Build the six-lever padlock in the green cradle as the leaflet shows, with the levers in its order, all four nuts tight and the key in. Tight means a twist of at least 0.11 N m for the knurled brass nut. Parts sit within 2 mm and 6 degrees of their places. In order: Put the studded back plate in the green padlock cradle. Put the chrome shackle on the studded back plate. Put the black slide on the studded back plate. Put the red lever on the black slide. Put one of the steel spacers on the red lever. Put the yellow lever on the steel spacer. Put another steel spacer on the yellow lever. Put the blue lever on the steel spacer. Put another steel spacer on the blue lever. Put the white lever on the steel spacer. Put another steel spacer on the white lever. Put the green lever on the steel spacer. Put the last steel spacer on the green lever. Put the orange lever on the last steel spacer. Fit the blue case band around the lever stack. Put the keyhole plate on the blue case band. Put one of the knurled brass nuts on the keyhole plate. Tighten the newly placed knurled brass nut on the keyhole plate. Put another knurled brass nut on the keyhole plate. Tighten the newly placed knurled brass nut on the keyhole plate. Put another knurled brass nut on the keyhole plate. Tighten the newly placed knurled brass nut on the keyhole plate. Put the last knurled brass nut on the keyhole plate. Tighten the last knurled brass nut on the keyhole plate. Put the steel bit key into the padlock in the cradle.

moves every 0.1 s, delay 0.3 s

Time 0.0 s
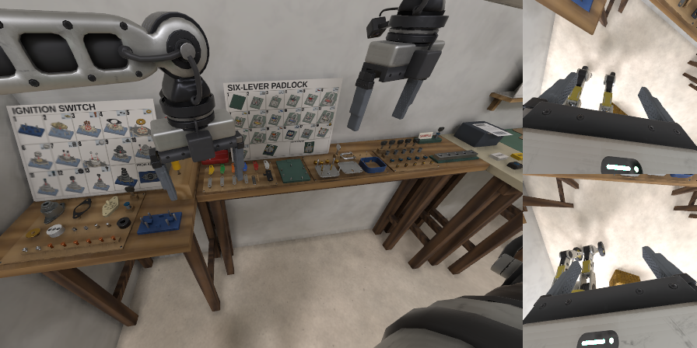C540 R555544337500600500591500542110e607506290 L475564314500600500591500542110e419508269

hold
B500500497
B500500489
B500500479
R501500500 L501500500 B500500469
B500500459
R501500500 L501500500 B500500449
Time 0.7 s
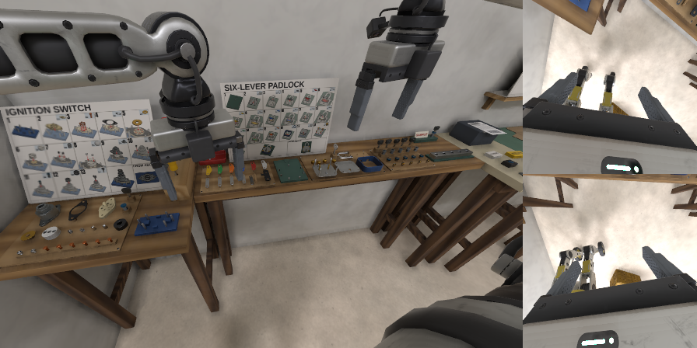C540 R555544337500600500591500542110e607506291 L475564314500600500591500542110e419508268

B500500441
R501500499 B500500435
B500500430
B500500426
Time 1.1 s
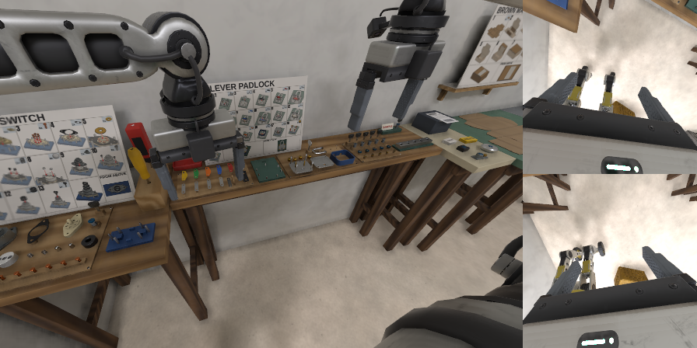C540 R556544337500600500591500542110e606506293 L475564314500600500591500542110e418508267

L501500500 B500500423
B500500421
B500500422
B500500424
